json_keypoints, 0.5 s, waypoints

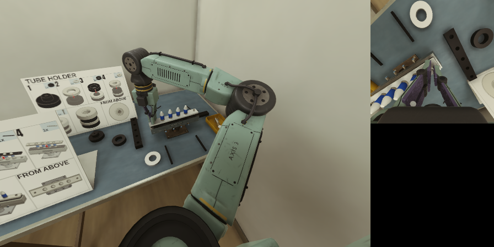R 694 5 122, 0 0 -100, 44 90 0, 5. Base. Head -16 43. Camera 236 -23 493, 70 -20 -68, -28 -96 0
{"arm": {"points": [694.1, 5.4, 241.8, 688.2, -6.2, 121.8, 699.4, 16.3, 121.7]}, "base": [0.0, 0.0, 0.000], "head": [-0.281, 0.749]}

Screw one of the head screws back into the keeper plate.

{"arm": {"points": [695.0, 3.8, 241.6, 685.3, 3.9, 121.6, 705.2, 2.4, 121.6]}, "base": [0.1, 0.0, 0.000]}
